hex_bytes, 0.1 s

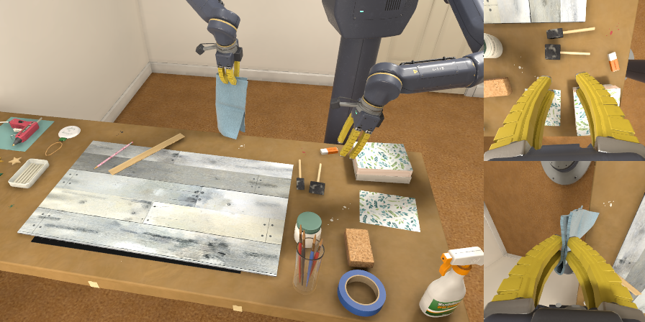R -46 651 1212, 6 95 29, -28 30 -91, 3. L 308 719 898, -26 97 3, 10 0 99, 42. Camera 1607, -1 65 76, 100 1 0

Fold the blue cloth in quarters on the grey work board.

8098148E08238077D9FE9800800800800800800A25
